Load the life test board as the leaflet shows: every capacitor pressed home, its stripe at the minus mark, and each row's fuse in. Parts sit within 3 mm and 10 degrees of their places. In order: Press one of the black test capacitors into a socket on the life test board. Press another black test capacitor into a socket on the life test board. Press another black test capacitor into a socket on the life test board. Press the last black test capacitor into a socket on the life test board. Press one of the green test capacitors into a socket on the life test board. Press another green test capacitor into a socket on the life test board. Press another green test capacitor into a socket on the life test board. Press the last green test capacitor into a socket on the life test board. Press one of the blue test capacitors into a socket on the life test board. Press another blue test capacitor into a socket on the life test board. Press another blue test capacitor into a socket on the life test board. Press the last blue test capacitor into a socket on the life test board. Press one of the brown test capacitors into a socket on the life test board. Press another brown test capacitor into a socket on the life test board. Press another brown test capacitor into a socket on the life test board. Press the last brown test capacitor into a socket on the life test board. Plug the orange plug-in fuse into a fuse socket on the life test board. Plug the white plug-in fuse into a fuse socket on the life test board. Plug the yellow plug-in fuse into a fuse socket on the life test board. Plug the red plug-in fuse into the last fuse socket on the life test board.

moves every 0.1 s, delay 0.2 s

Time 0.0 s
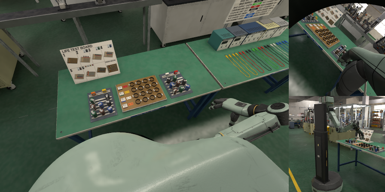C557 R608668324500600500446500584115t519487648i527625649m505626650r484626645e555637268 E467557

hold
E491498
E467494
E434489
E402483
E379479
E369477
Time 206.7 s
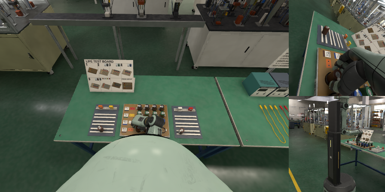C555 R487727335500600500417500556030t520531648i531581650m508580649r486551567e498664239 E500555

Rm500506500r500497507
Ri499503500r500498509
Rt500499500r500499507
Rr500500505
hold
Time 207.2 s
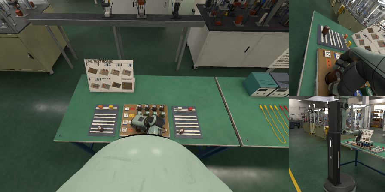C555 R487727335501600500417501556043t520525648i531587650m508587649r486549577e498664239 E500555

hold
R500496500t500499500i500501500m500501500r500500501
R500491500
R500485500
R499480499
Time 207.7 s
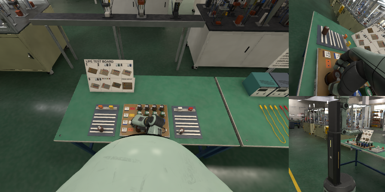C555 R487725335501600500417500556044t520524648i530588650m508588649r486548580e498664238 E500555

R491477500
R480477500499501500500
R468485500499503500500
R459494500500504500500
R454498501500504500500
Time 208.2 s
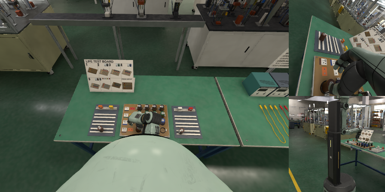C555 R476714335501600499419501559045t520524648i530588650m508588649r486548580e498664237 E500555

R452499501500504501500
R452500500501504501500
R452501500501504501500
R453501499500504501500
R453500499500504501500
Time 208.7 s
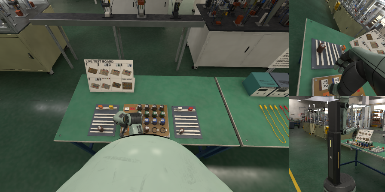C555 R453713335502600499424502564045t520524648i530588650m508588649r486548580e500664237 E500555

R454500500501504501500
R456500500501504501500
R460500500500503502500
R466502500500503501500
R471505500
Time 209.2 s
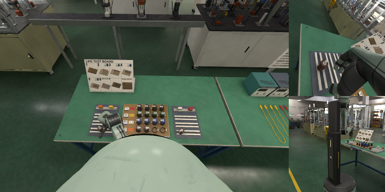C555 R428714335501600499429502570045t520524648i530588650m508588649r486548580e498664244 E500555

R477509499500502501500
R484511500
R489512500
R492509500
R495505500501501500500
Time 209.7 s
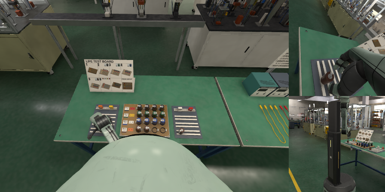C555 R417718335501600499431501572045t520524648i530588650m508588649r486548580e494664249 E500555

R498502500
hold
hold
R500503500
R499507500
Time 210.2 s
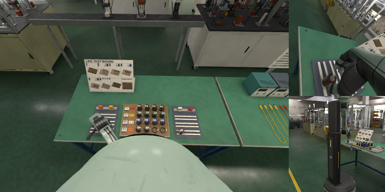C555 R415720335501600500432501573045t520524648i530588650m508588649r486548580e494663249 E500555

R499510500
R499511500
R500511500
R500510500
R501509499
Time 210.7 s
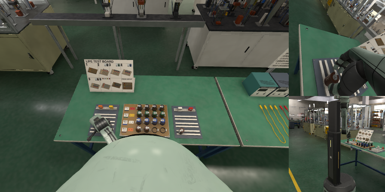C555 R415725335501600500431501573045t520524648i530588650m508588649r486548580e493663249 E500555

R500507499
R500505500
R500503500
hold
R500501500
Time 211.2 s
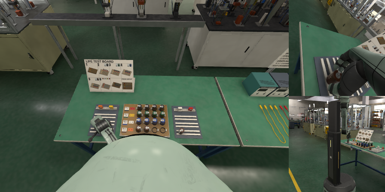C555 R415729335501600500431501573045t520524648i530588650m508588649r486548580e493663249 E500555

Rt500501500i500499500
Rt500505500i500496500m500496500
hold
Rt500504500i500496500
Rt500503500i500496500m500496500
Rt500503500i500496500
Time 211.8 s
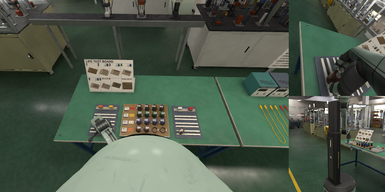C555 R415729335501600500432501573037t520528648i530585650m508584649r486548580e493663249 E500555

Rt500503500i500496500m500496500
Rt500503500i500496500m500496500
Rt500499500i500496500m500501500
Ri500499500
Rt500511498i500497499m500496499r500500499
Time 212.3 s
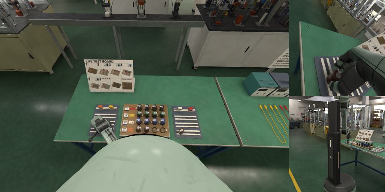C555 R415729335501600500432501573030t520530649i531579650m508580650r486548580e493663249 E500555

Rt502521495i499493498m500490498r500500496
Rt501514497i499494498m500493498
R500499500t501516496i499492498m500492497r500500496
R500496500t501519495i499490497m499490496r500500497
R500491500r500500497
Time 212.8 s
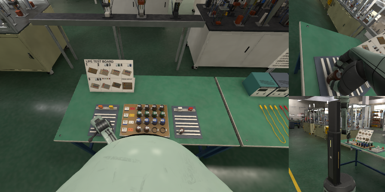C555 R415729335501600500432501573027t520533648i531578650m508580650r486549576e493663249 E500555

R500484500t502520494i498490497m500489496r500501497
R501477501r500501497
R504470501499501500500
R508467500499504500500t502522494i499489497r500501497
R516471499500509500500t502525493i498488497m499487496r500501497
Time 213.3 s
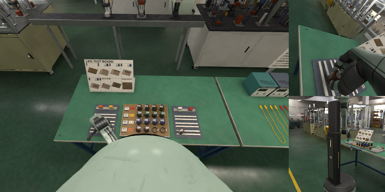C555 R416718335501600499432501573026t520533648i531577649m508580649r486550571e494664249 E500555

R524478499500514500500t503528491i498486496m499486495
R529490499500517500500t503529490m499485494r500501498
R530498500500518500500
R530502500499518499500
R529501500500517499500
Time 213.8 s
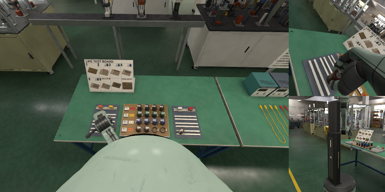C555 R428709335499600499453500588025t520534648i531577650m508579649r486551567e499664242 E500555

R530500500500517499500
R531500500500517499500
R531501500500517499500
R532501500500517499500
R531500500500517499500
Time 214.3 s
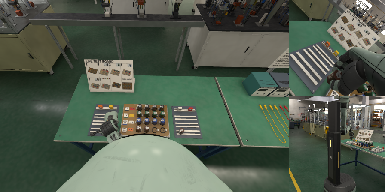C555 R445709335500600499485501599025t520534648i531577650m508579649r486551567e504663235 E500555

R530500499500518499500
R530500499500518500500
R531499500500517499500
R531499500500517499500
R530499499500517499500
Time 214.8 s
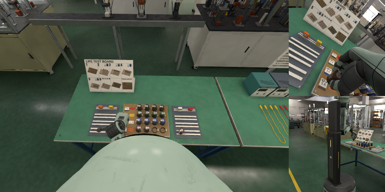C555 R463709335499600499518501598025t520534648i531577650m508579649r486551567e506663231 E500555

R530500499500517499500
R530501500500517499500
R531501499500518499500
R531501498500518499500
R530500499500517499500
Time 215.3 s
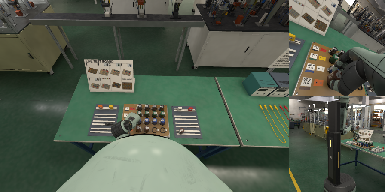C555 R480709334499600499550501587025t520534648i531577650m508579649r486551567e506663228 E500555

R531500500500517499500
R530500500500517499500
R529499500499517499500
R529499500499517500500
R530499501500517499500
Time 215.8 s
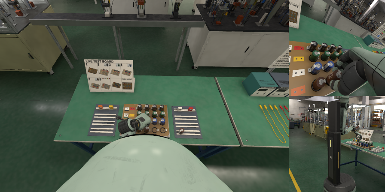C555 R497709334499600499575501566025t520534648i531577650m508579649r486551567e503663229 E500555

R530500500500517499500
R530500500500517499500
R531500500500517499500
R531500501500517499500
R531500501500517499500
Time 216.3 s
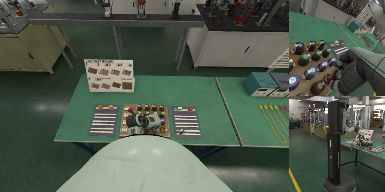C555 R514709334498600500593501538025t520534648i531577650m508579649r486551567e500663234 E500555

R530500501500517499500
R528503500499516499500
R525508500499514499500
R518516500500511499500
R511521500500507499500
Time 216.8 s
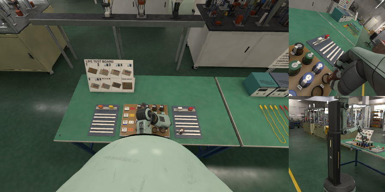C555 R530711334499600500600501508025t520534648i531577650m508579649r486551567e499664242 E500555

R504521500
R501517500
R500512500
R500508499
R500504499
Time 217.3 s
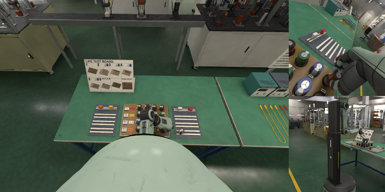C555 R533721334499600500600501501025t520534648i531577650m508579649r486551567e499664243 E500555

hold
hold
R501500501500502500500
R502502502500505500500
R502504502500505500500
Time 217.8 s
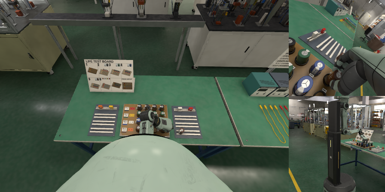C555 R534722334499600500600501499025t520534648i531577650m508579649r486551567e499664243 E500555

R500505501
R500505500
R500505499
R500505499
R500505499
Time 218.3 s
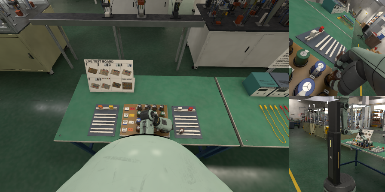C555 R534725335499600500600501496025t520534648i531577650m508579649r486551567e499664245 E500555

R500506499
R501508499
R501509499
R501510499
R501511499
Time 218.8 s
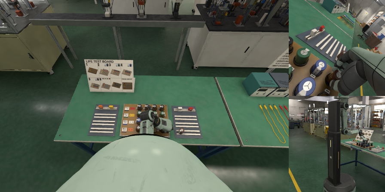C555 R534727335499600500600501496025t520534648i531577650m508579649r486551567e499664246 E500555

R501500500
R500499499
R501501500500500500500
hold
hold
